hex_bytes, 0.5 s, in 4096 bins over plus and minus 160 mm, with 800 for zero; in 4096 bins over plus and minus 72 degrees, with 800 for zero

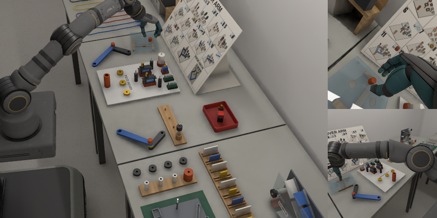R -16 1083 1524, 0 100 0, 98 0 19, 31, tips 13 17 104, 17 61 106, 4 61 105. Camera 1134, 3 71 71, 100 -4 0

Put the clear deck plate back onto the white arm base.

81C80D8988008008009BA800800800800800800800800800
